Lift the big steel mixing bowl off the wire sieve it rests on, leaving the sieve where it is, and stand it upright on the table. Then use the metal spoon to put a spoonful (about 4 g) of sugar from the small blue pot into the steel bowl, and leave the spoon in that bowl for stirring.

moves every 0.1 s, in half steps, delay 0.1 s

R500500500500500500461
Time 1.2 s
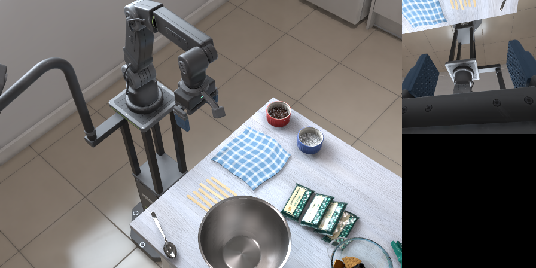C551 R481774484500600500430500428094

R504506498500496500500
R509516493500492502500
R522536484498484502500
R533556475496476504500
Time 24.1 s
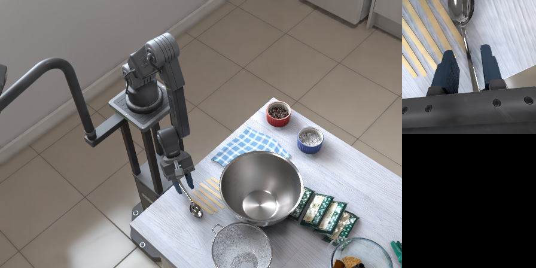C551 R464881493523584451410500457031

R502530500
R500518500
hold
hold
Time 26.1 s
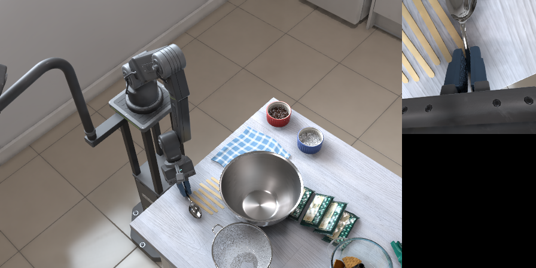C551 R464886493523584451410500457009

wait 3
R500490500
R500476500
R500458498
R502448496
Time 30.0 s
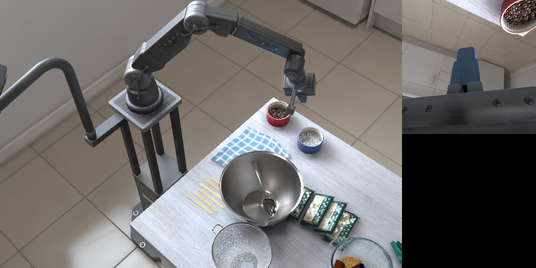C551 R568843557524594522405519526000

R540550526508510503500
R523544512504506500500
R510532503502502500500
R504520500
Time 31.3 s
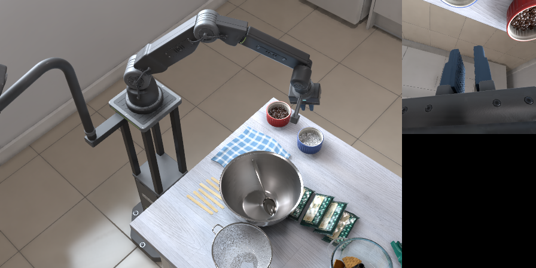C551 R565849550523595523404518523026

R421486406492480499500
R421492406492480499500
R421498404492480497500
R421502404490478497500
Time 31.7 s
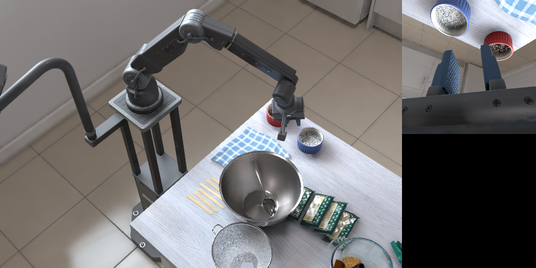C551 R549846529522595521402521508032

R423506404490478497500
R425510404492480497500
R425522406492482497500
R430534413492482497500
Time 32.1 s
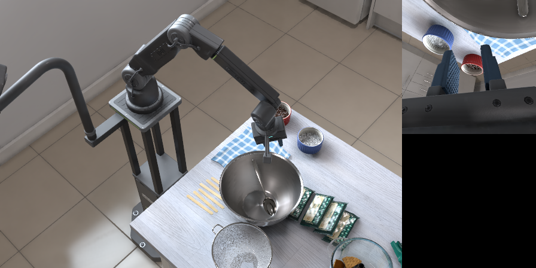C551 R532848509522596519403524491032

R447544432494484497500
R464552454496488498500
R483556474496494500500
R495550489
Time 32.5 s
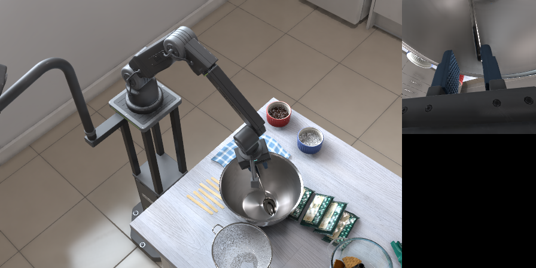C551 R522858496522596517405525481032

R504536500
R506524503
R504512502
hold
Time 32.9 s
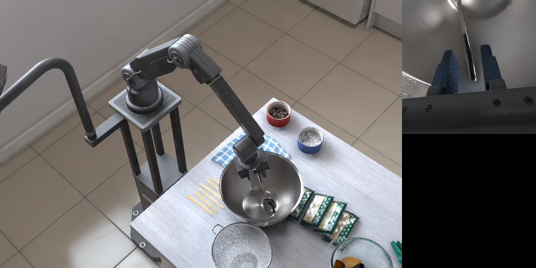C551 R522865496521596517405525480032

hold
R504510502500500500495
R506524505
R509536507
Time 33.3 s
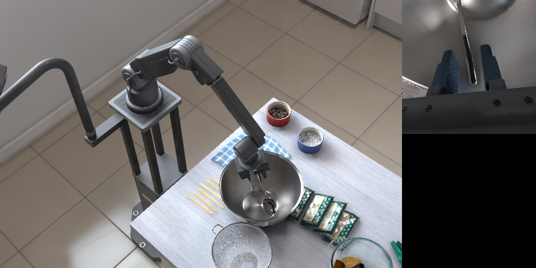C551 R523867496522596517405525480031

R509540507500500498495
R507532507
R506520505
R504510502
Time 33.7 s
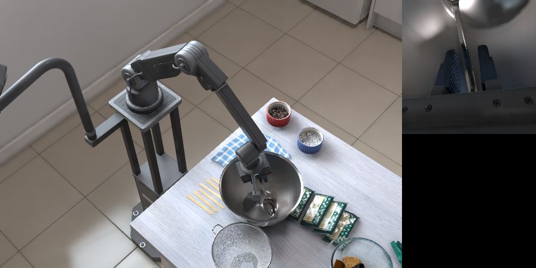C551 R525874497522596517405525480026

hold
R500500500
R500498500500500500495
hold
R500500500
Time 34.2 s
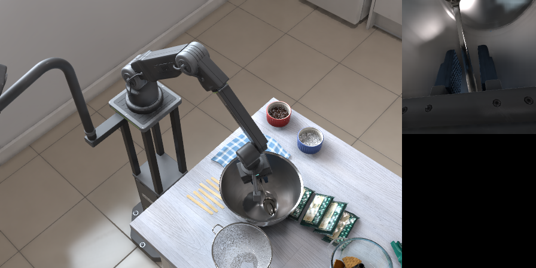C551 R525874497522596517405526480026

R500500500500500500495
R500500500500500500495
R500500500500500500495
R500500500500500500495
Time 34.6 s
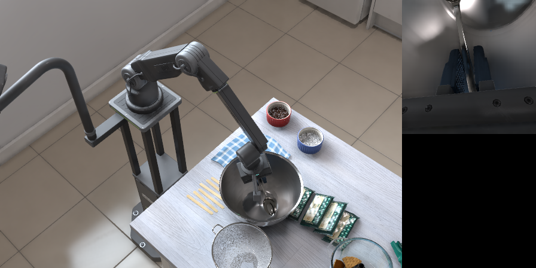C551 R525874498522596517405526480016

R500500500500500500496
R500500500500500500497
hold
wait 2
R500490500500500500495
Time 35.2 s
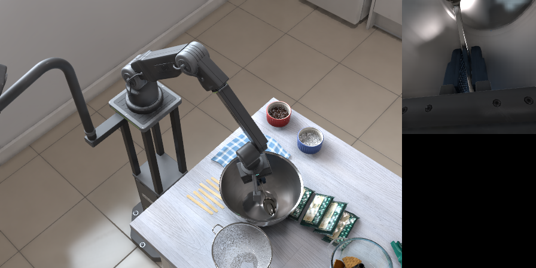C551 R525874497522596517405526480011

R500478498
R502456500498500504500
R504436504495498506500
R505422515491498511500
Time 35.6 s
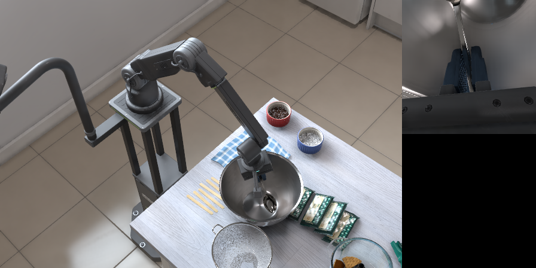C551 R525866498520597515405523479011

R506416521488498515500
R508414523486496519500
R508418523486496519500
R506438517489498513500
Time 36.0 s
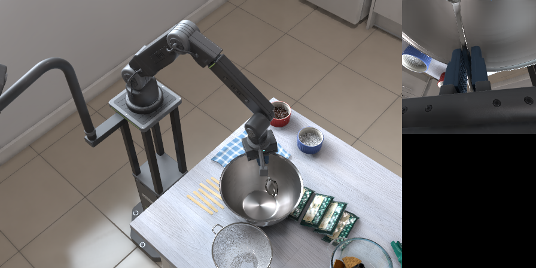C551 R527848502508600506403509476011

R503460510493500507500
R502482504498500504500
hold
hold
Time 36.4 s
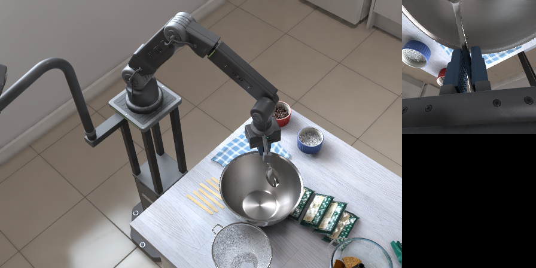C551 R527842504504600503403505475011

R500500500
hold
R504498504
R511496515502502500500
R521492530506504503500
R531488547508506503500
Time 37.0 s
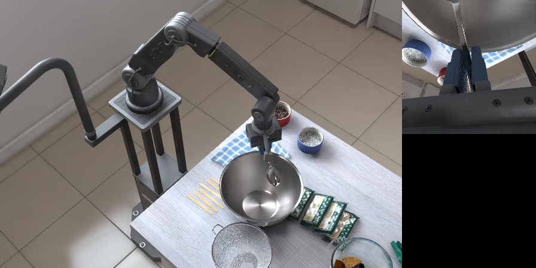C551 R529842506504600504403505476011

R544482565510508503500
R552478580514510503500
R560482586516510504500
R566488587516510504500
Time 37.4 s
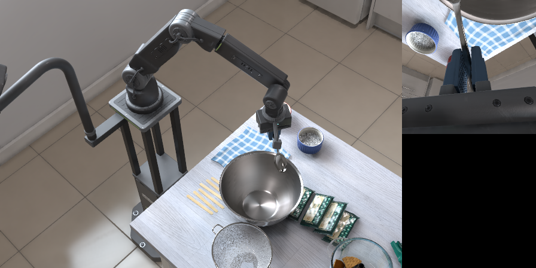C551 R538838520502599512402504483011

R568492587516512504500
R566496587516512502500
R564500587516512502500
R564502587516510502500
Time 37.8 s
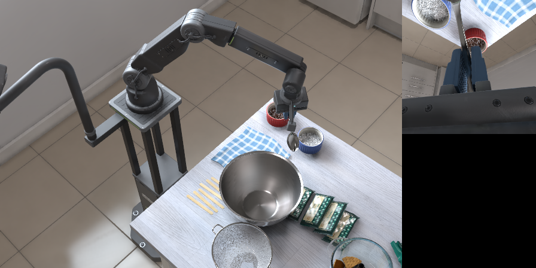C551 R552837539501597523400503491011

R563508589516510502500
R561518589516512502500
R554530578514510501500
R546542563512508499500
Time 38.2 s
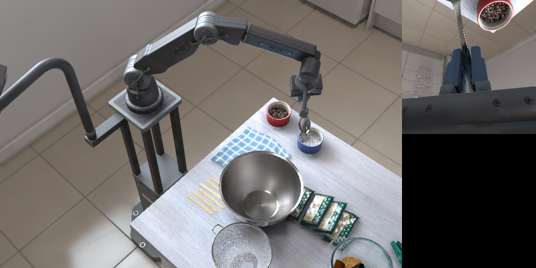C551 R566839558501594534400501500011

R534550546510506499500
R521550528506504499500
R511540515
R504530504500502500500
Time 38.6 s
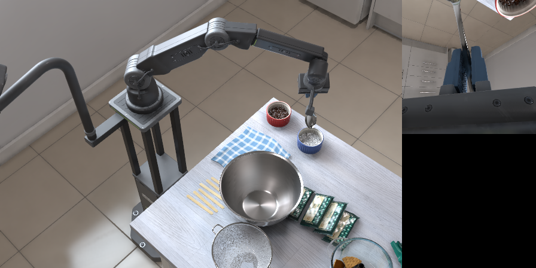C551 R572849567503592540400501503011

R500520500
R500508500
hold
hold
